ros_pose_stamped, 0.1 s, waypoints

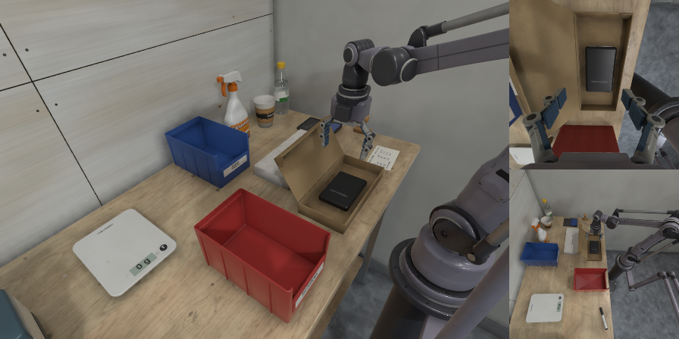R 278 -154 148, 0 -1 -100, -100 0 0, 93. Camera 61 436 552, 53 -59 -61, -77 -63 -6
pose: {position: {x: 0.2778, y: -0.1542, z: 0.1479}, orientation: {x: 0.709, y: -0.705, z: 0.003, w: 0.001}}
gripper: {position: 0.0930}

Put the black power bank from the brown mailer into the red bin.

pose: {position: {x: 0.2590, y: -0.1551, z: 0.0594}, orientation: {x: 0.709, y: -0.705, z: 0.001, w: 0.003}}
